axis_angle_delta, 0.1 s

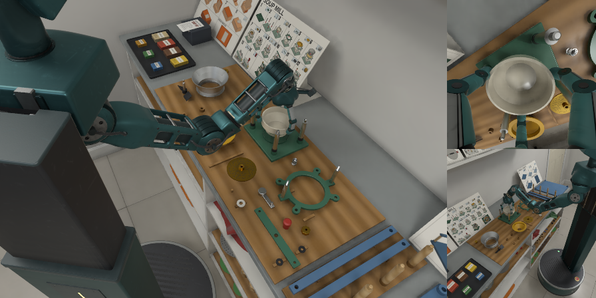R 463 -422 103, 0 0 -100, -91 41 -1, 108, tips 0 -64 153, 53 31 153, -54 31 153. Base. Camera -348 -338 864, 65 8 -76, 13 -99 0

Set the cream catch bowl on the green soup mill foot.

position: 0.0 0.1 -0.7; gripper: 9.4; thumb: 0.0 1.9 0.0; index: -3.0 -1.8 -0.4; middle: 3.0 -1.9 -0.4
base: 0.0 0.0 0.0
